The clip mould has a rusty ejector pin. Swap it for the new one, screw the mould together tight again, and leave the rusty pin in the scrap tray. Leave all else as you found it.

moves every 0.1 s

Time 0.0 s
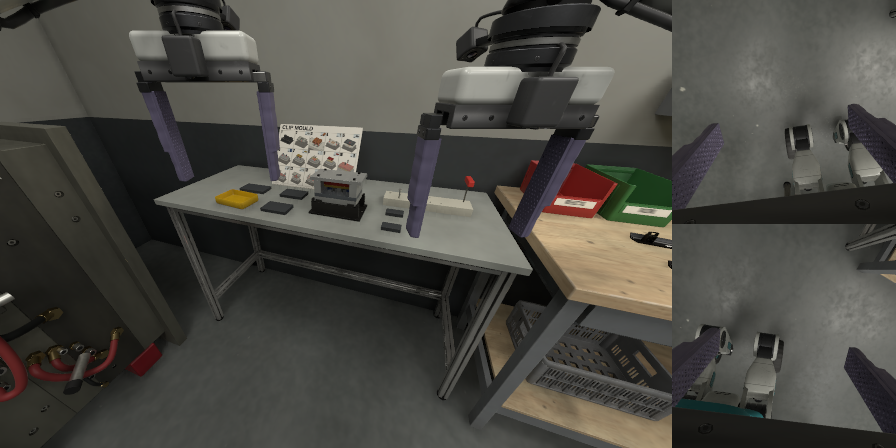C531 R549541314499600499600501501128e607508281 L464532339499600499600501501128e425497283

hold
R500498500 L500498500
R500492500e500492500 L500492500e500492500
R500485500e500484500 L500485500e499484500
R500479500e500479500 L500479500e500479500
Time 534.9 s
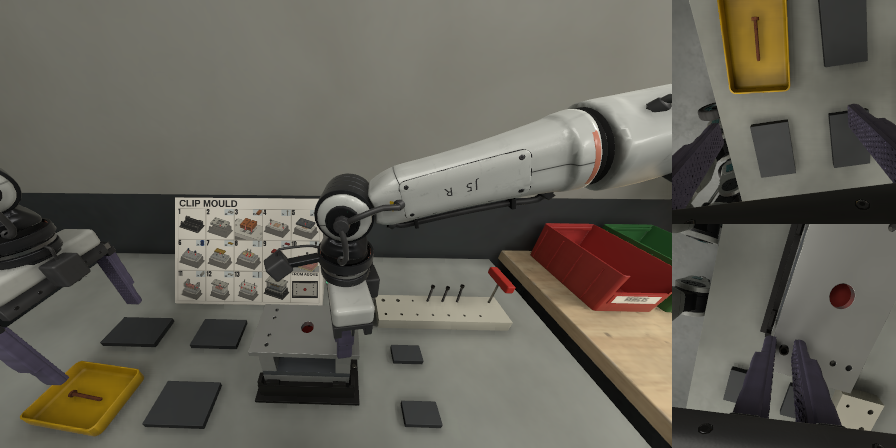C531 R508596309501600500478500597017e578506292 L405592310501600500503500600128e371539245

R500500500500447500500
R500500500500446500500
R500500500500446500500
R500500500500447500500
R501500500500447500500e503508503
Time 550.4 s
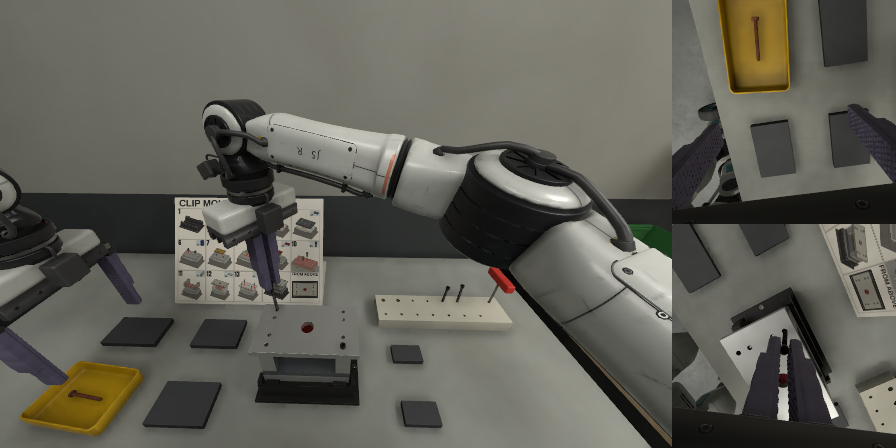C531 R475579328500600499560501580009e543524296 L405592310501600500503500600128e370539245

R502505500
R503512500
R503519500
R502524500
R501527500
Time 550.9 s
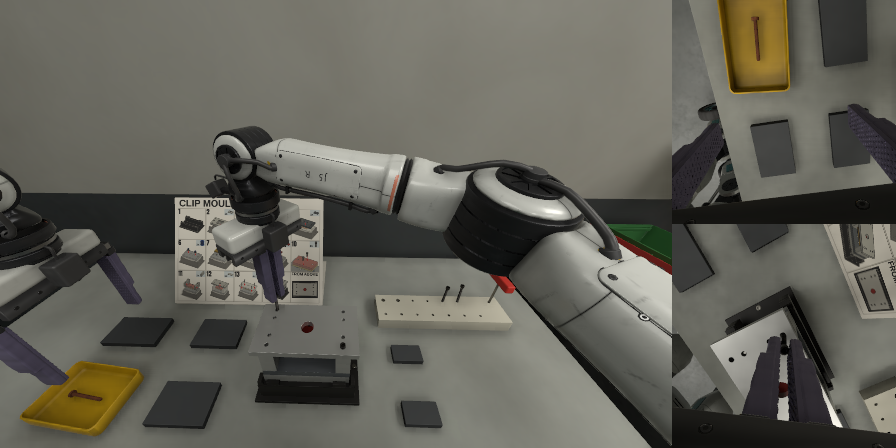C531 R477588328500600499560501580009e545528298 L405592310501600500503500600128e370539245

R500526501
R500521501e501508502
R500515500500504500500e501504501
R500508500501523500500e502499500
R500505500500543500500e500499500
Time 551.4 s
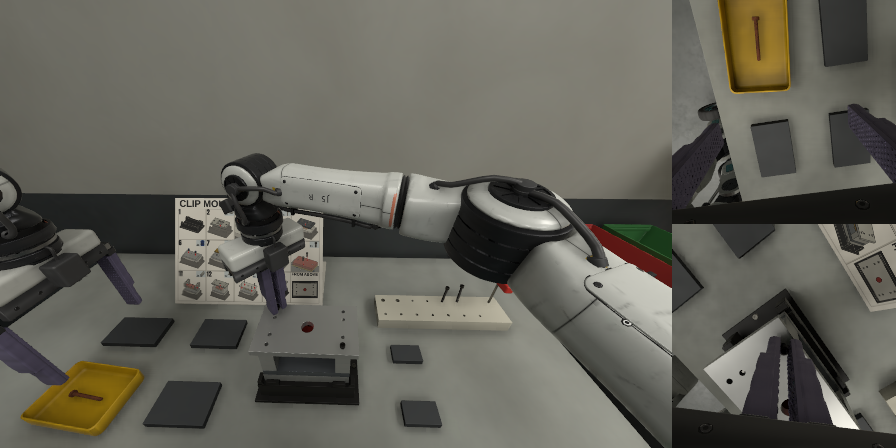C531 R477595328500600500577501563009e546531299 L405592310501600500503500600128e370539245

R500505501499552500500
R500505501500554500500
R500504500500554500500
R500504500499554500500
R500504500499554500500
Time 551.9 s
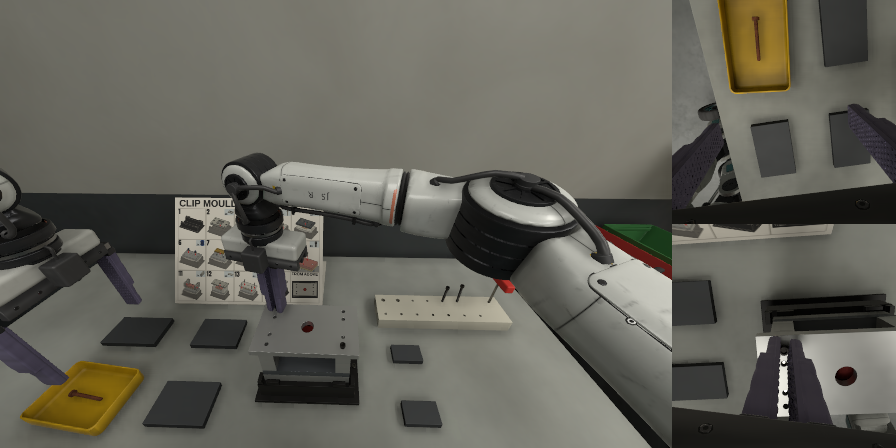C531 R477595328499600499595501467009e546529299 L404592310501600500503500600128e370539245

R500504500500554499500
R500504500500553500500
R500504500500553500500
R500504500500554500500
R500504500500554500500
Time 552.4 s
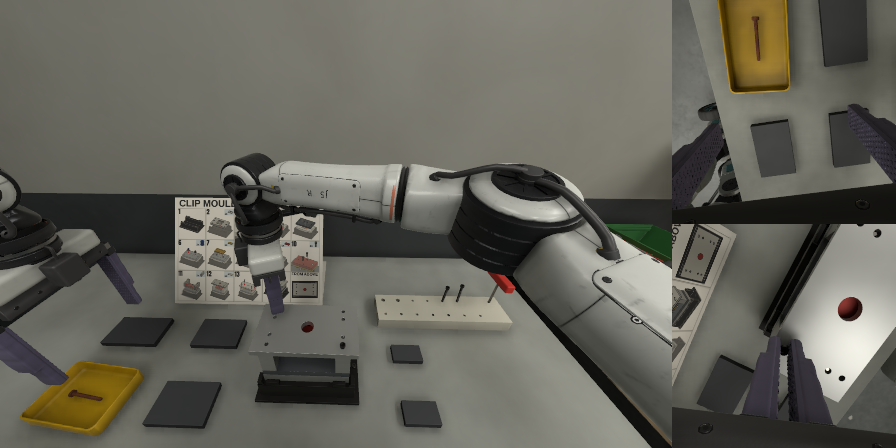C531 R477595327499600501522501403009e545528298 L405592310501600500503500600128e370539245

R500504500500554500500
R500505500499554500500
R500504500499554500500e498494498
R500504500500554500500
R500504500500554500500
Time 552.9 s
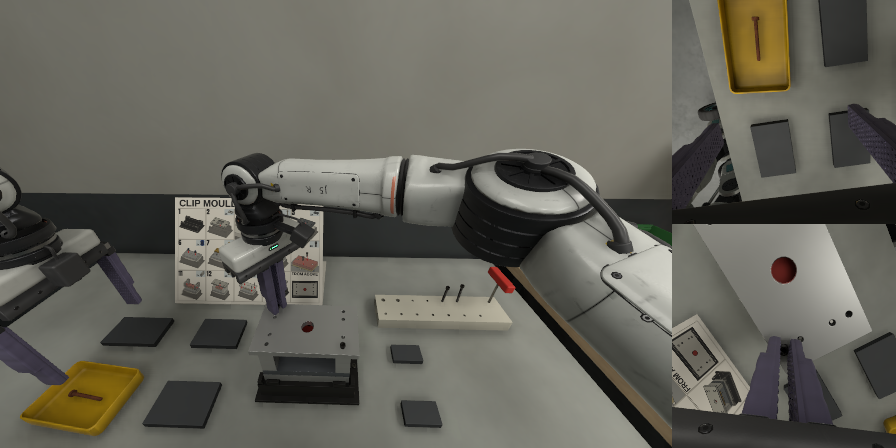C531 R476595326499600501429500430009e545524297 L405592310501600500503500600128e370539245

R500504500500554500500
R500504501500554499500
R500504500500554499500
R500504500500554500500
R500504500500554500500
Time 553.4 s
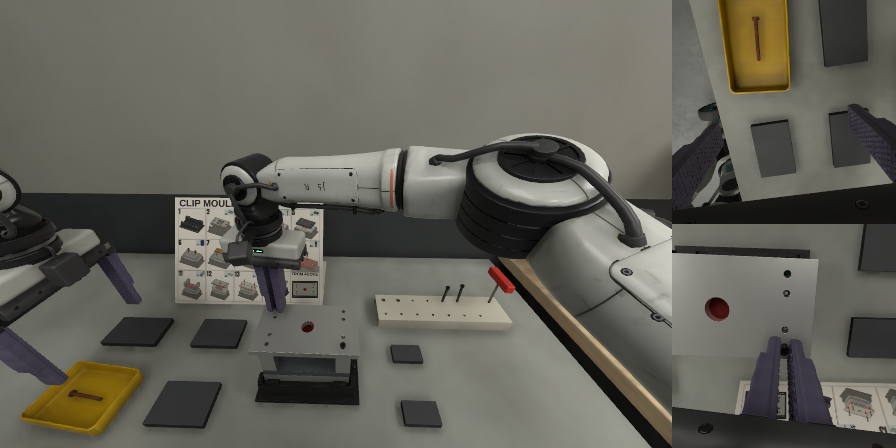C531 R475595327500600501403500524009e544521296 L405592310501600500503500600128e370539245

R501504501499554500500
R500505500499553500500
R500505500500554499500
R500504500500554499500
R500504500500554500500
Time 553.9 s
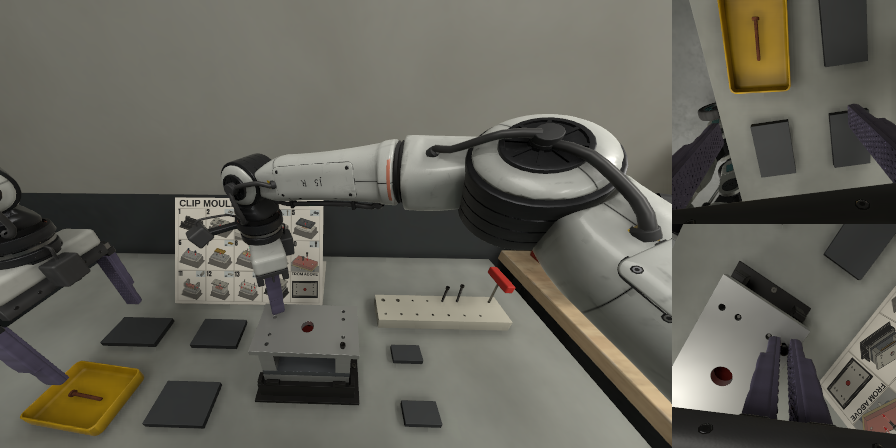C531 R476595328501600500470500595009e543518295 L405592310501600500503500600128e370539245

R500504500500550500514
R500504500499531500508e495495497
R500504500499511500500
R499502501500502500500
hold
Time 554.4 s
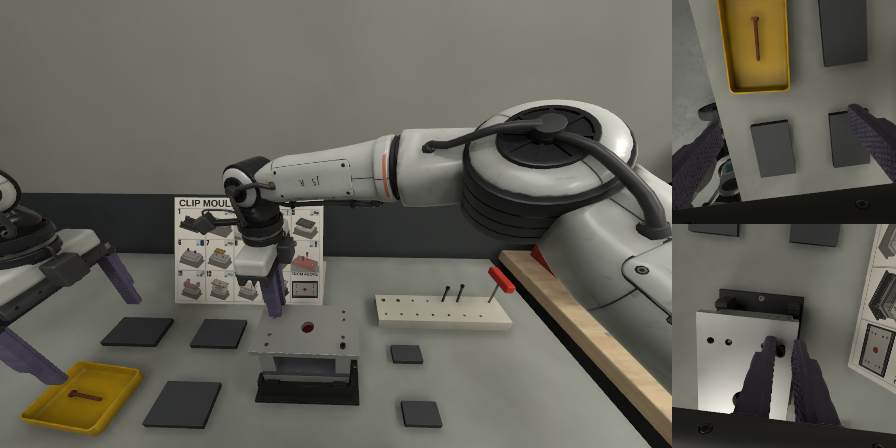C531 R476597328501600499508501600017e542516293 L405592310501600500503500600128e370539245

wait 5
R500500499
hold
hold
hold
R500500500500478500500
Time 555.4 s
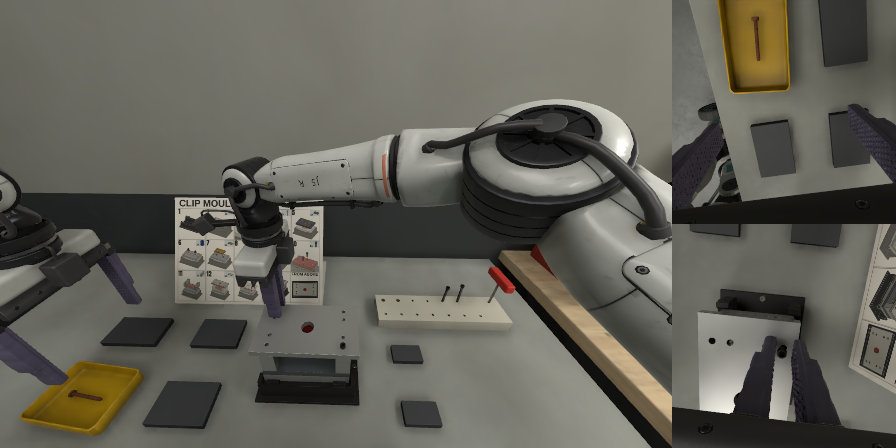C531 R476597328501600499507501600017e542516293 L405592310501600500503500600128e370539245

R500500500500455500500
R500500501500448500500
R500500501501448500500
R500500500501447500500
R500500500500447500500
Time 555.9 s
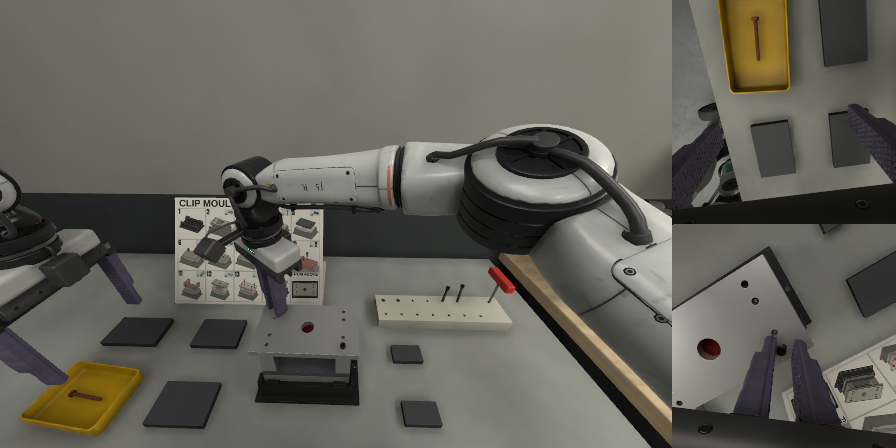C531 R475596327501600501418500557017e544520295 L405592310501600500503500600128e370539245

R500500500500447500500
R499500500500447500500
R500500499500447500500
R500500499500448500500
R500500500500448500500
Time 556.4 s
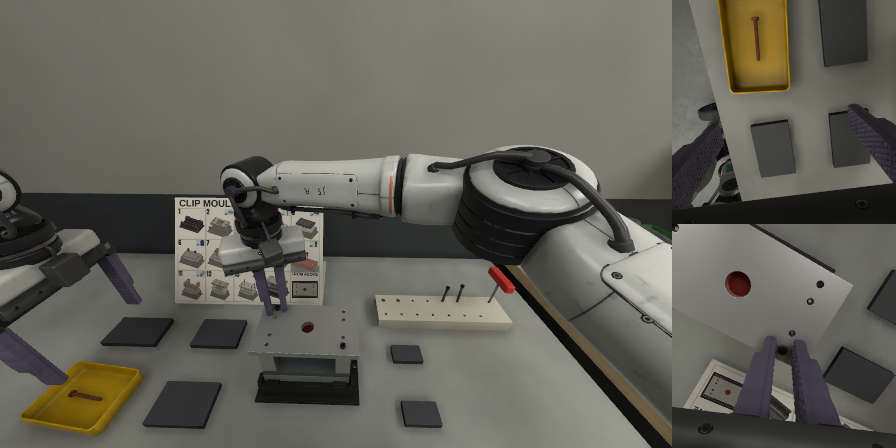C531 R475596326500600501408501460017e545524297 L405592310501600500503500600128e370539245

R501500500500447500500
R500499500500447500500
R500500500500448500500
R500500500500448500500
R500500500500447500500
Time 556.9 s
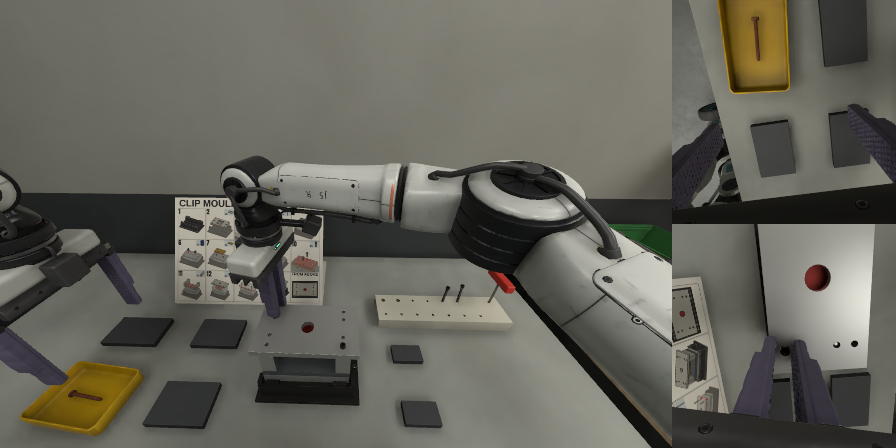C531 R476596326499600501485501401017e545527298 L405592310501600500503500600128e370539245

R500500500500447500500
R500500500500447500500
R500500500500447500500
R500499500500448500500
R500500500500448500500
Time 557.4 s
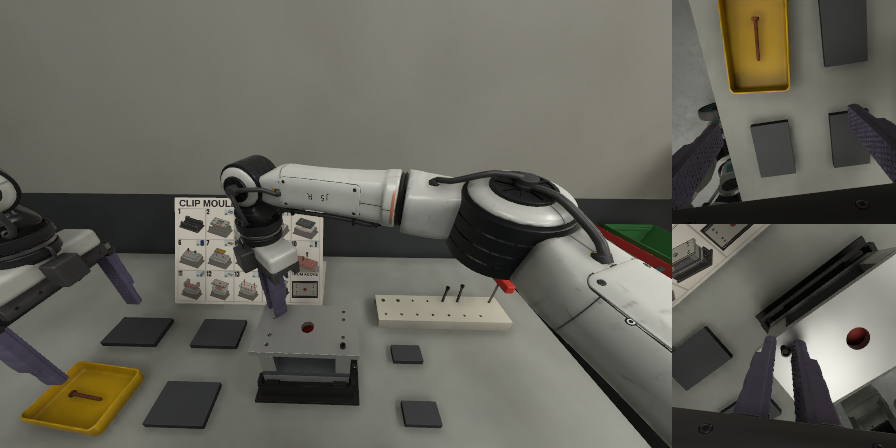C531 R477596327499600500575501434017e546529298 L405592310501600500503500600128e370539245

R500500500500447500500
R500500499500447500500
R500500499500447500500
R500500500500447500500
R500500500500448499500
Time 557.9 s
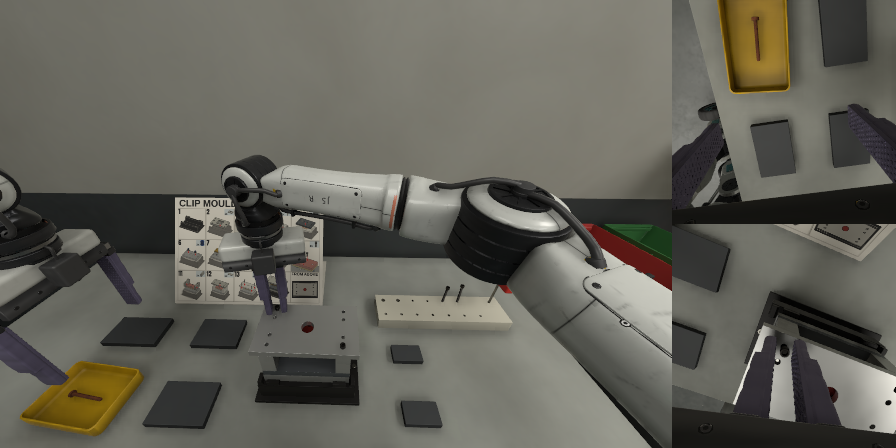C531 R477596327499600499596501529017e546531299 L405592310501600500503500600128e370539245

R500500500500448499500
R500500500500451500500
R500500500500469500500
hold
hold
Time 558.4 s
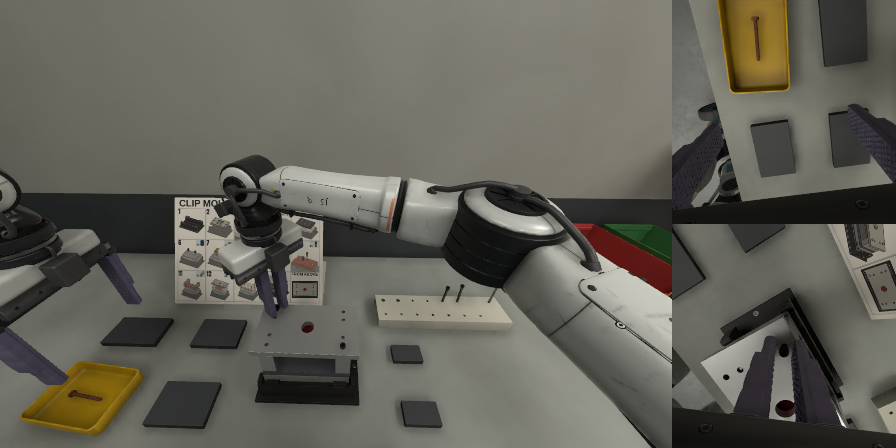C531 R476596328501600499564501577017e546533299 L405592310501600500503500600128e370539245

R500500500500500500483
hold
hold
hold
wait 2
R500500501500504500500
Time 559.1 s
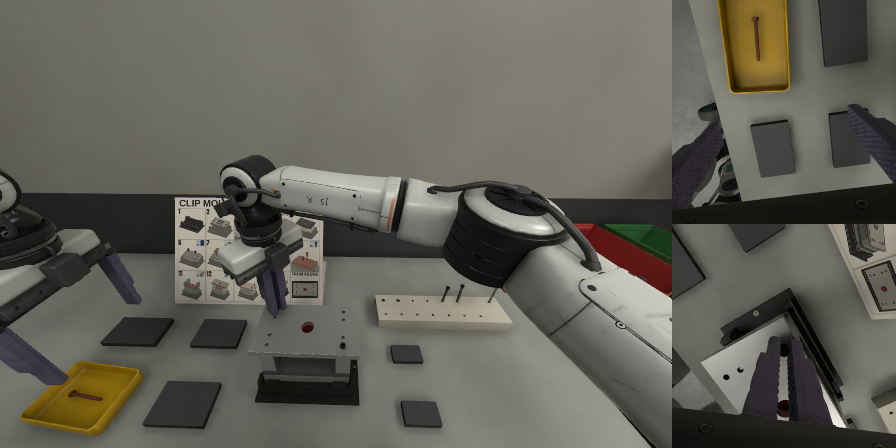C531 R476596328501600499564501577009e546533299 L405592310501600500503500600128e370539245

R500500501500523500500e501495499
R500500500501543500500
R500500500501552500500
R502501500500553500500
R502500500500553500500
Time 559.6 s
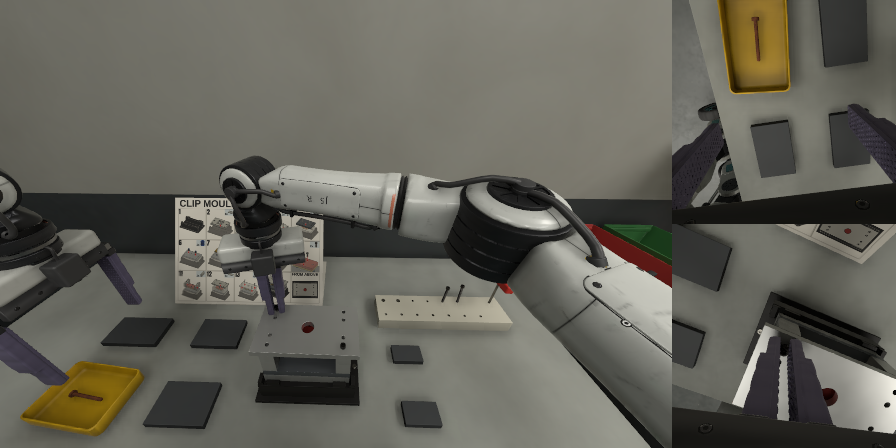C531 R477596327499600499599501512009e546531299 L405592310501600500503500600128e371539245

R502500500500553500500
R502500500500554500500
R502500500500554500500
R502500500499553500500
R502500500499553500500
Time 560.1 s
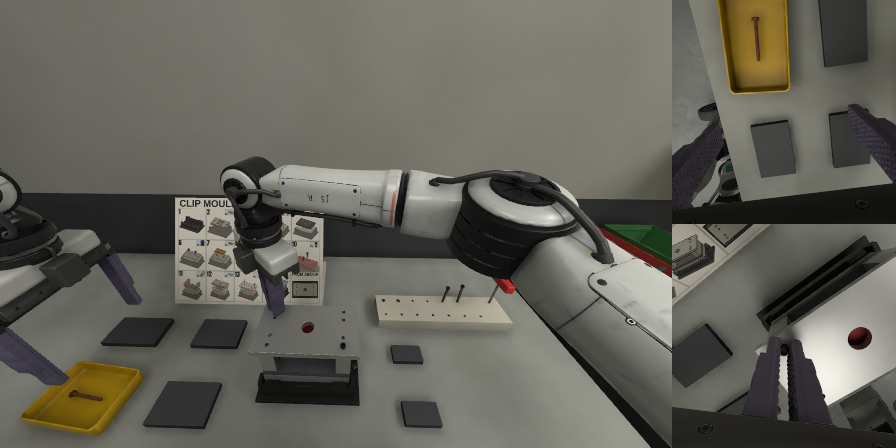C531 R477596326498600500562501422009e546529298 L405592310501600500503500600128e371539245

R502500500500554499500
R502500500500554499500
R502500500500553499500
R502500500500553499500e499492497
R502500500500554500500
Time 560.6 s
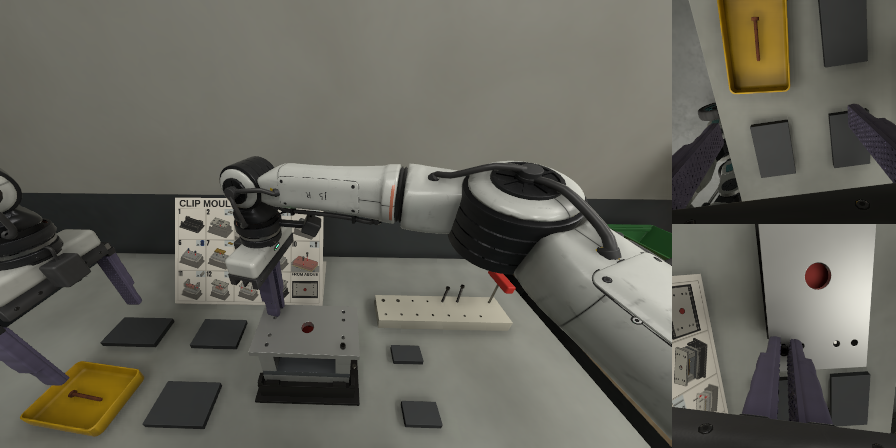C531 R476596326499600501466501406009e545526298 L405592310501600500503500600128e371539245

R502500499500554500500
R502500499499553499500
R502500499499553499500
R502500499500553499500
R502500499500553500500
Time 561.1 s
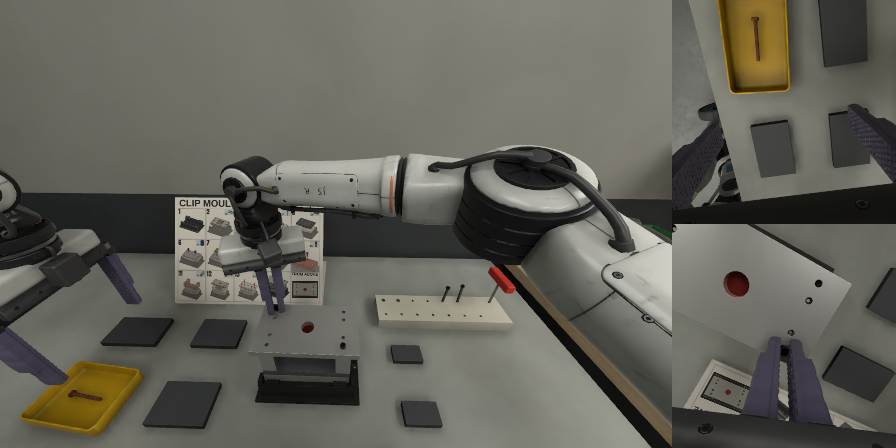C531 R475596326500600501402500481009e545523297 L405592310501600500503500600128e371539245

R502500499500554500500
R502499500499554499500
R502499500499553499500
R502499500500553499500e496489495
R501499500500553499500
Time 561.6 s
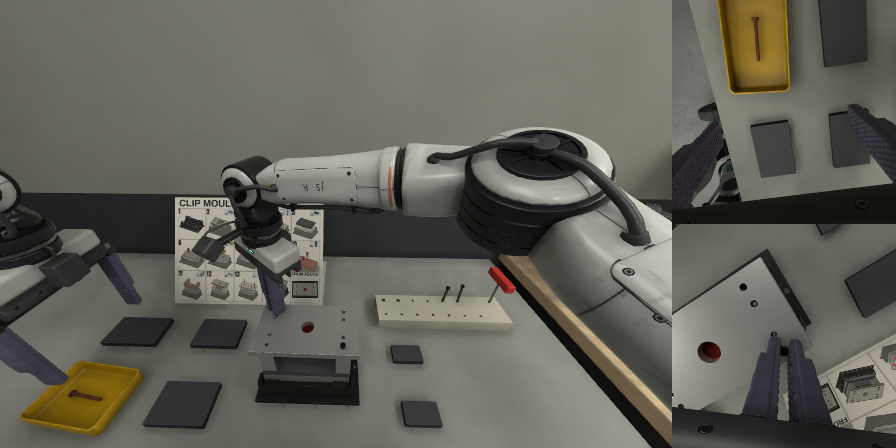C531 R475596327501600500432500574009e544519295 L405592310501600500503500600128e371539245

R501499500500554499500
R501499500500554500500
R501500499500550500514
R501499499500531499508
hold
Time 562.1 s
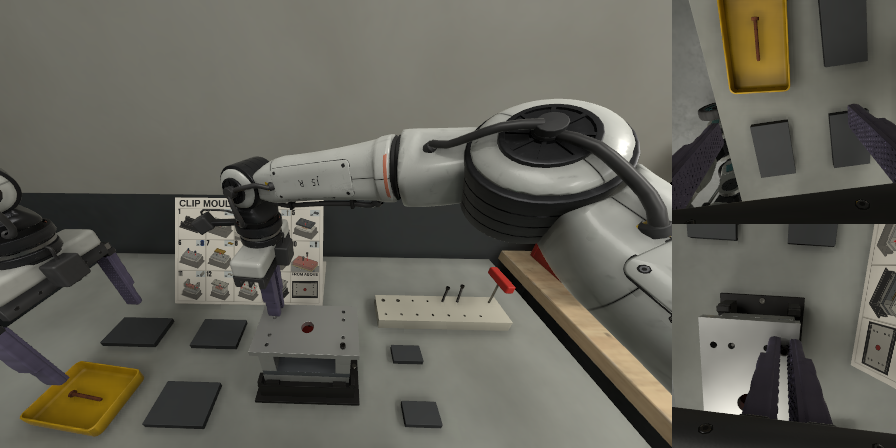C531 R476596328501600499514500599009e542516293 L405592310501600500503500600128e371539245

hold
hold
R500500500
hold
hold
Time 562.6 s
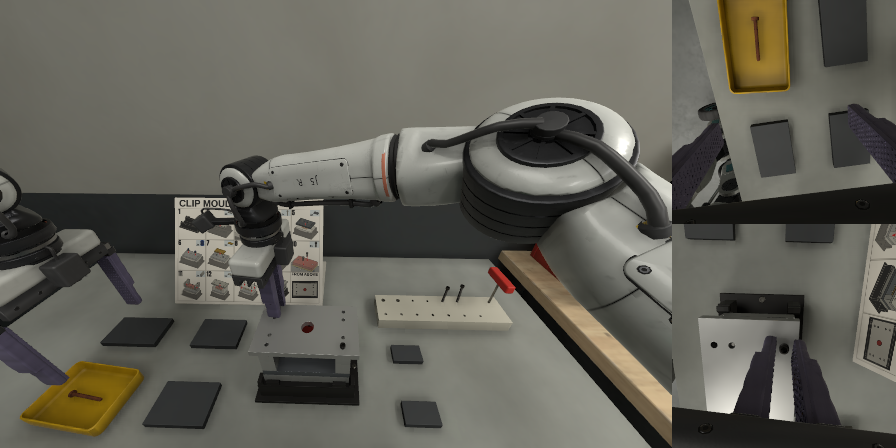C531 R476596328501600499515501599017e542515293 L405592310501600500503500600128e370539245

R500501500500477500500
R500500500500455500500
R500500500500447500500
R500500500500446500500
R500500500500446500500
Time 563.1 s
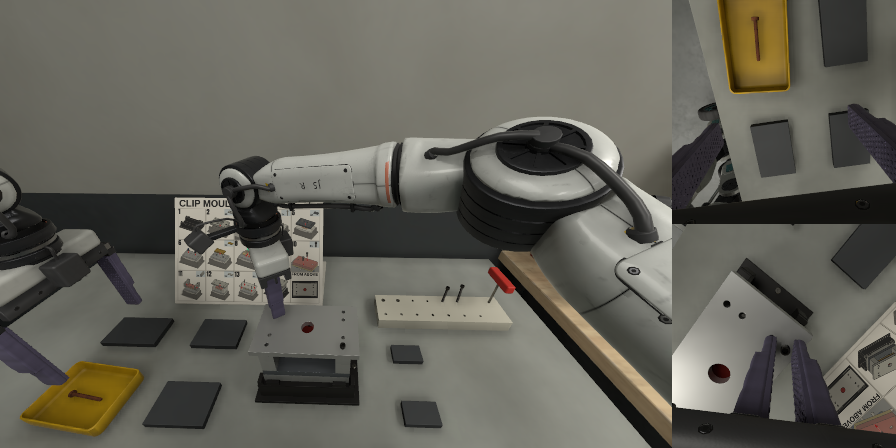C531 R475596327501600500443501582017e543519295 L405592310501600500503500600128e370539245

R500500501500447500500
R500501500500447500500
R499500500500446500500
R500500500500446500500
R500500500500447500500
